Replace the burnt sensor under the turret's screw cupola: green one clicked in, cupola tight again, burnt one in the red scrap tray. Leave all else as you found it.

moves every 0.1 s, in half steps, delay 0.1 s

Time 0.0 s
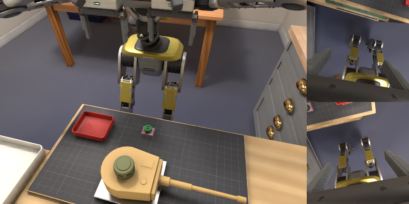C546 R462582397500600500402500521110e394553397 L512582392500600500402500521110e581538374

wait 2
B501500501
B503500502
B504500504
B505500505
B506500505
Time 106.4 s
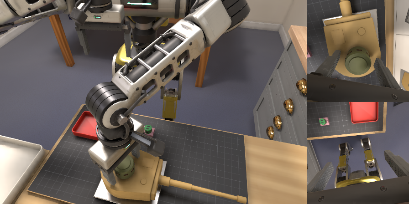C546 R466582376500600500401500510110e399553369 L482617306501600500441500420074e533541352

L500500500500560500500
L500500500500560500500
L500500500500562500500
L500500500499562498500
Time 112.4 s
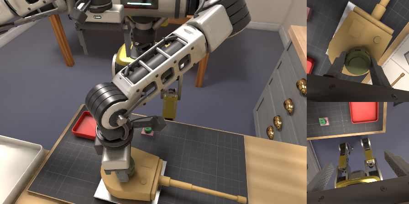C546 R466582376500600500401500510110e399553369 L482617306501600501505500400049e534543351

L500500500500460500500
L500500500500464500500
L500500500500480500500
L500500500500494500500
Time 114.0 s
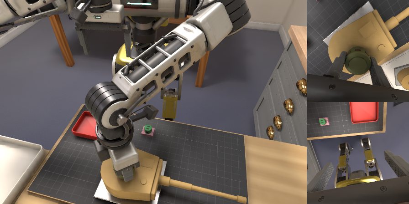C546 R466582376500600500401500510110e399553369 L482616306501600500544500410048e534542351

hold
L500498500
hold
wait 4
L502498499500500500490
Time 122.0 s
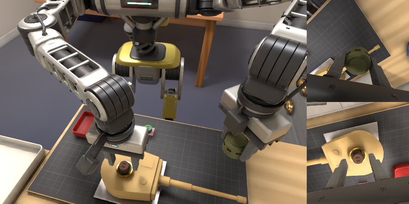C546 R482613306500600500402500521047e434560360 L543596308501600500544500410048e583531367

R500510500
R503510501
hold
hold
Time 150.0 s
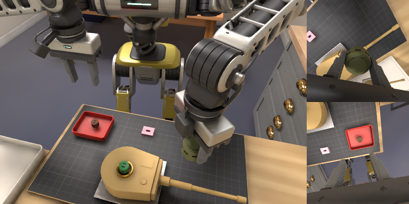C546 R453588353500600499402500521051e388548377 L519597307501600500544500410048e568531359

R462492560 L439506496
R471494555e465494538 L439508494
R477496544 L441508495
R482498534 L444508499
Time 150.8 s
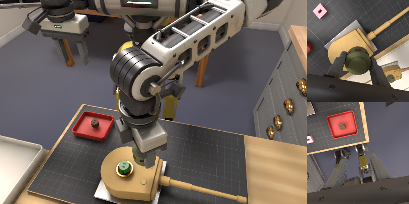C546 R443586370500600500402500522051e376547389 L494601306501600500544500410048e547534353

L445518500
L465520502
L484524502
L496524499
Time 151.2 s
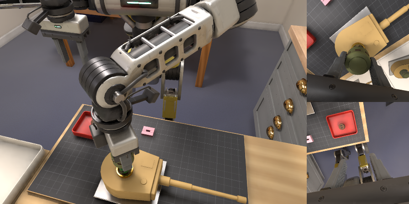C546 R443586371500600500402500522051e376547389 L482606306501600500544500410048e536538352

L502520499
L502512499
L500506500
hold
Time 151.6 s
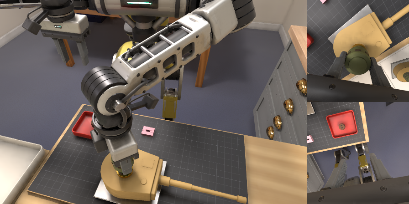C546 R443586371500600500402500522051e376547389 L482609306501600500544500410048e536541352

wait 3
L499502498
L499504496
L499506496
L499506498
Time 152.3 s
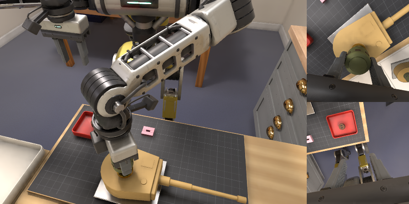C546 R443586371500600500402500522051e376547389 L482610306501600500544500410048e535541351

L500508500
L502508499
L502508499
L502508499e496498501
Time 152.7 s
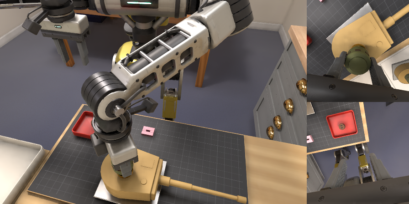C546 R443586371500600500402500522051e376547389 L482612306501600500544500410048e535542351

L500510500
L499508498
R500500500 L499508498
L499506498
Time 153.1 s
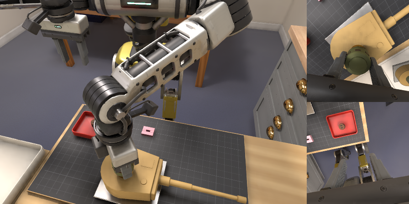C546 R443586371500600500402500522051e376547389 L482613305501600500544500410048e535543351

L499506498
L502506499
L502504499
L502504499
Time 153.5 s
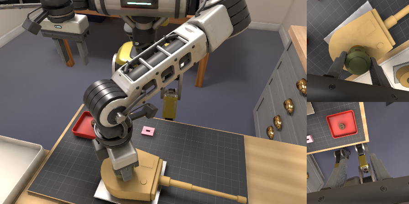C546 R443586371500600500402500522051e376547389 L482615305501600500544500410048e534544351

L500504500
L500504500
L500504500
L500504500
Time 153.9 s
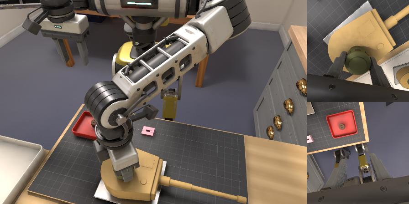C546 R443586371500600500402500522051e376547389 L482616305501600500544500410048e534544351

L501506502
L501508502
L500500500
hold
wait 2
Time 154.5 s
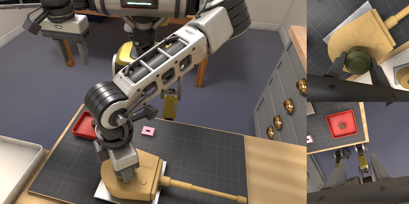C546 R443586371500600500402500522051e376547389 L482616305501600500544500410048e534544351

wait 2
L501500502
L499500503
L499500503
L499500503
hold
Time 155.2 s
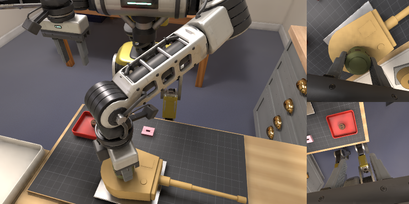C546 R443586371500600500402500522051e376547389 L482616305501600500544500410048e535544351

hold
L502500499
hold
L500502500
L499504503
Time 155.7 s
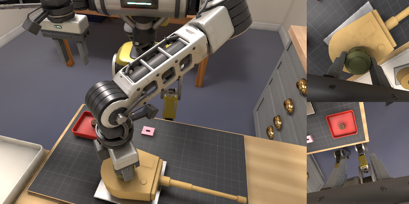C546 R443586371500600500402500522051e376547389 L482616306501600500544500410048e535544351

hold
L500504500
L498504501
hold
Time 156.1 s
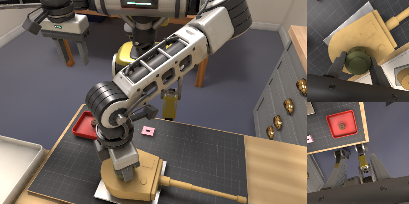C546 R443586371500600500402500522051e376547389 L482616306501600500544500410048e535544351

L500500500500500500500
L498500501
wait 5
L498500501498504501500
L499502503498508501500
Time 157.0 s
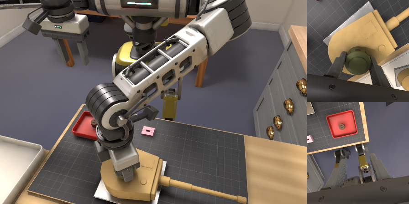C546 R443586371500600500402500522051e376547389 L482617306501600501544500410048e535545351

L498504501500516500500
L498504501500526500500
L498504501500538500500
L499504503500548500500
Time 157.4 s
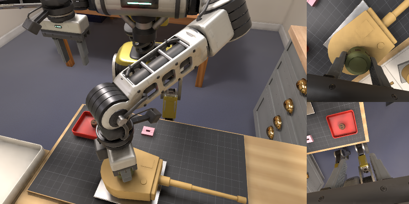C546 R443586371500600500402500522051e376547389 L482617306501600500530500405048e535545351

L499504503500558500500
L498506501500566500500
L498504501500570500500
L498504501500572500500
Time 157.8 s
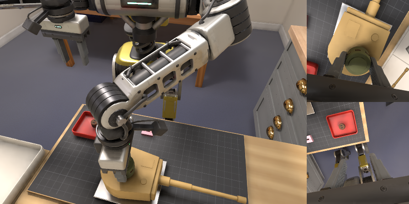C546 R444586371500600500402500522051e376547389 L482617306501600500486500401048e536547350

L499504503500572500500
L499504503500570500500
L498504501502570499500
L498504501502572499500
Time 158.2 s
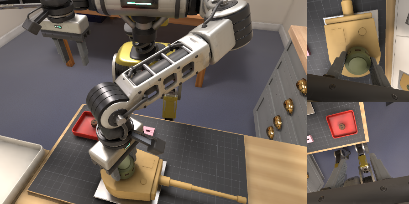C546 R443586371500600500402500522051e376547389 L482617306501600500444500417048e537549350

L498504501502572499500
L499504503502572499500
L499506503502572499500
L499506503502570499500
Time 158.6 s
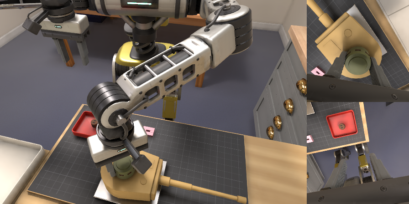C546 R443586371500600500402500522051e376547389 L482617306501600499407500463048e538551349

L498504501502570499500
L498504501502572499500
L498504501502572499500
L499506503502572499500
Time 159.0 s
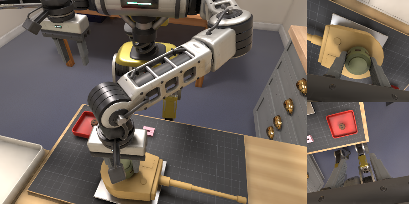C546 R444586371500600500402500522051e376547389 L482617306500600499400500508048e539553349

L499504503501572497500
L499504503501570497500
L498504501503570497500
L498506501503572497500
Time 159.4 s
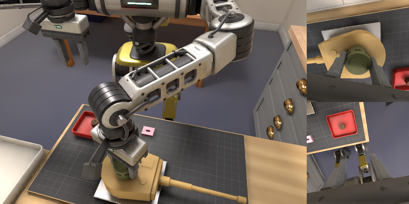C546 R444586371500600500402500522051e376547389 L482617306500600499422500562048e540555349

L498506501501572497500
L498504501501572497500
L499504503501572497500
L499504503501570497500
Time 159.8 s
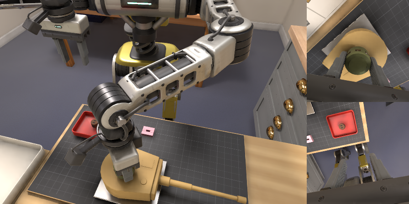C546 R444586371500600500402500522051e376547389 L482617306500600500464500593048e539556349

L498506501502570499500
L496506501501572497500
L496504501501572497500
L497504503502572499500
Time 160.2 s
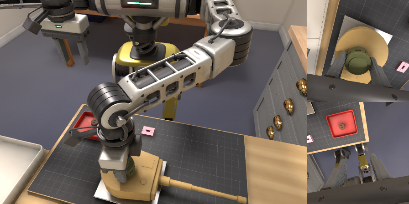C546 R444586371500600500402500522051e376547389 L482617306500600500516500599048e539558349

L499504503502572499500
L499506503502572499500
L497504503502568499500
L497506503502560499500
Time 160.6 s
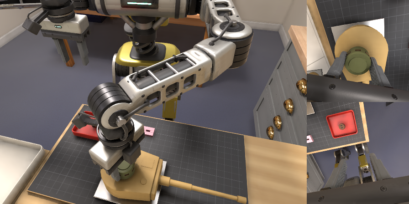C546 R443586371500600500402500522051e376547389 L482617306500600499563500577048e540559349

L497506503502552499500
L499504503502542499500
L499504503501530497500
L499504503501520497500
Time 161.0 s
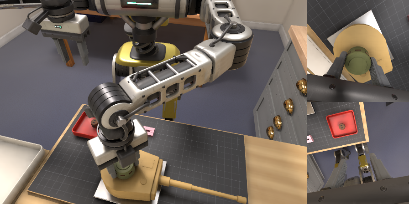C546 R443586371500600500402500522051e376547389 L482617306500600499586500551048e540560349

L497506503501512497500
hold
hold
L499504503502502499514
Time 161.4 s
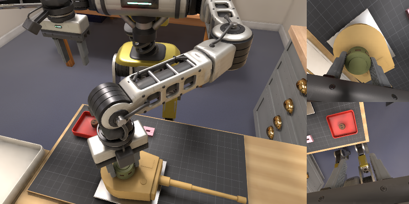C546 R444586371500600500402500522051e376547389 L482617306500600499589500545048e540560349

hold
L498500501
hold
hold
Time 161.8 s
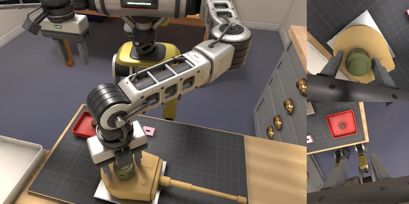C546 R443586371500600500402500522051e376547389 L481617306500600500590500545062e540560349

hold
L500500500500492500500
L500500500500482500500
L500500500500466500500
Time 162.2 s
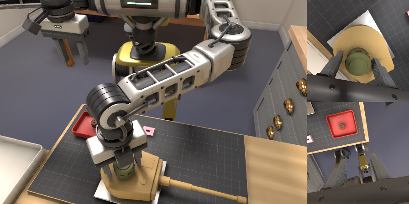C546 R443586371500600500402500522051e376547389 L481617306500600500588500547062e539560349

L500502500500450500500
L502502499500434500500
L502500499500422500500e503496501
L500500500500416500500
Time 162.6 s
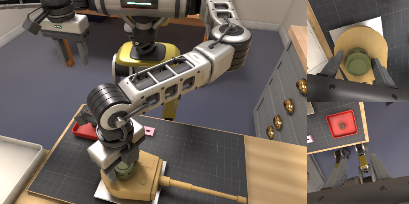C546 R443586371500600500402500522051e376547389 L482618306500600500560500580062e539560349

L500498500498412501500
Re500502500 L500500500500412500500e500496500
L500500500500412500500
L500500500500412500500
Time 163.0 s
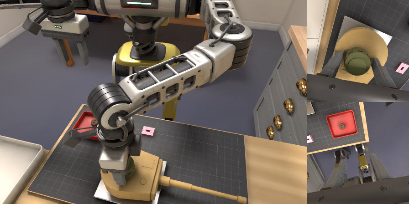C546 R443586371500600500402500522051e376547389 L482617306500600500499500600062e540560349

L500500500500412500500
Re500500500 L500500500500412500500e498496501
L498500501500414500500
L500500500500414500500
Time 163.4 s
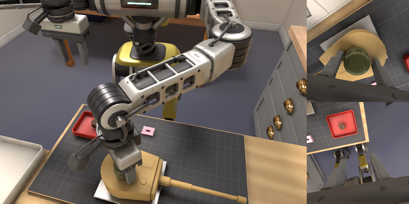C546 R443586371500600500402500522051e376547389 L482617306500600500438500578062e540559349

L503500501500412500500
L502500499500412500500e500494500
L500500500500412500500
L500500500500412500500
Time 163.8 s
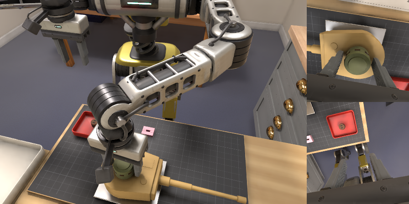C546 R443586371500600500402500521051e376547389 L482617306500600500403500524062e540559349

L500502500500412500500
L500500500500412500500e501494502
L498500501500414500500
L499500498500414500500
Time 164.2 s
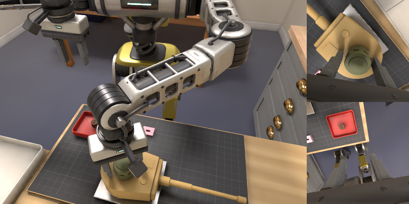C546 R443586371500600500402500522051e376548389 L482618306500600500406500466062e540559349

L499498498498412501500
L500500500498412501500
L500500500501412502500e499494498
L500500500501414502500
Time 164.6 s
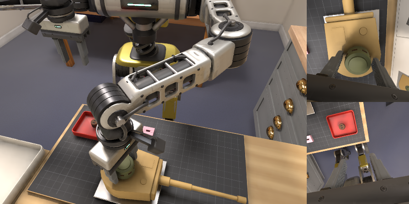C546 R443586371500600500402500522051e376548389 L482617306500600500453500412062e540559349

L498500501500418500500
L500502500500428500500
L500500500500440500500
L500500500500460500500
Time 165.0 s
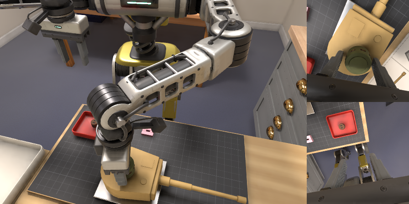C546 R443586371500600500402500521051e376547389 L482617306500600500509500400062e539558349

L500500500500476500500
hold
hold
L500500500500500500500
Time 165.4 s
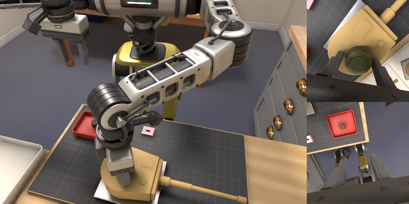C546 R443586371500600500402500522051e376547389 L482617306500600500525500403062e540558349

hold
L500500500500500500494
L502500499e500492500
L504500501500500500460
L503498501500500500460
L503498501500500500490
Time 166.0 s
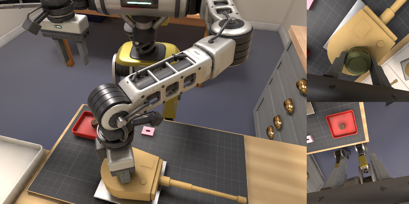C546 R443586371500600500402500522051e376547389 L482618306500600500525500403049e540557349

L503498501500500500490
L503498501500500500490
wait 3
L503500501500504500500
L503500501500510500500
L503502501500520500500
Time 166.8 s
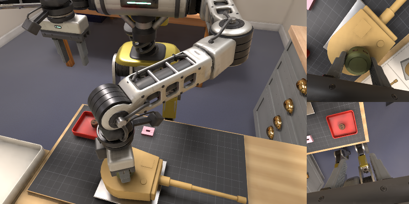C546 R443586371500600500402500522051e376547389 L482618306500600500525500403049e540557349

L503502501500534500500
L503504501500550500500
L503504501500564500500
L503504501500572500500
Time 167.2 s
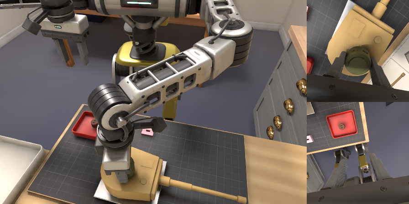C546 R443586371500600500402500522051e376547389 L482618306500600500505500400049e540558349

L502504499500578500500
L502504499500582500500
L502504499500584500500
L502502499500582500500
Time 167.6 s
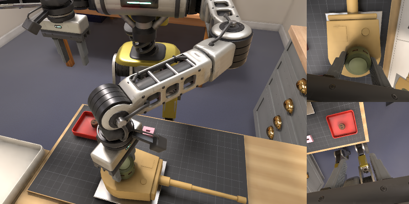C546 R443586371500600500402500522051e376547389 L482618306500600500446500416049e540559349

L502502499500582500500
L502502499500582500500
L502502499500582500500
L502504499500582500500
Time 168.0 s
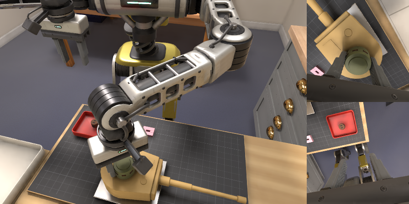C546 R443586371500600500402500522051e376547389 L482618306500600500407500463049e540560349

L501504497500582500500
L501502497500580500500
L499502498500580500500
L499502498500582500500
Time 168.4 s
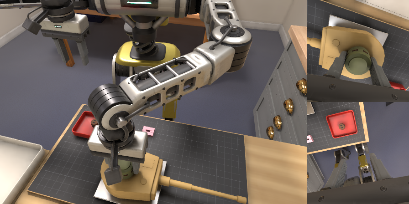C546 R443586371500600500402500522051e376547389 L482618306500600500403500523049e540561349

L499502498500582500500
L499502498500582500500
L499502498500582500500
L499502498500582500500
